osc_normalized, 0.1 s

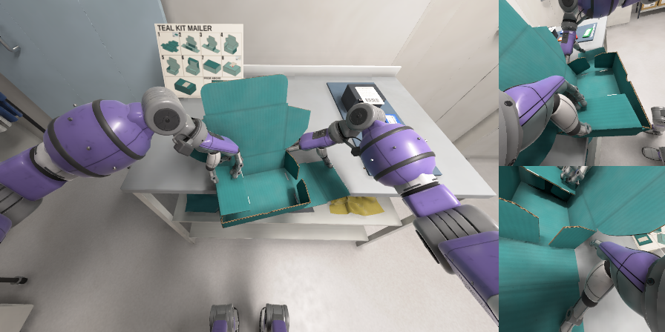R 525 -195 829, -1 -5 -100, 32 95 -5, 96, tips 18 -31 114, 27 143 97, 5 154 101, -17 145 97. L 410 64 917, -27 2 -96, -53 83 17, 36, tips 13 -20 125, 24 -70 125, 6 -71 125, -10 -40 66. Base. Head 0 54. Camera 149 0 1326, 58 0 -81, 0 -100 0

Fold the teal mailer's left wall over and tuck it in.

[0.008, 0.007, -0.020, 0.011, 0.008, 0.001, -1.00, 0.000, 0.000, 0.000, 0.000, 0.000, 0.000, 0.000, 0.000, 0.000, 0.000, 0.000, 0.000, 0.020, -0.002, 0.008, -0.004, 0.059, 0.001, 0.11, 0.004, -0.007, -0.005, 0.000, 0.000, 0.000, 0.000, 0.000, 0.000, 0.000, 0.000, 0.000, 0.000, 0.000, 0.000, 0.000, 0.000]
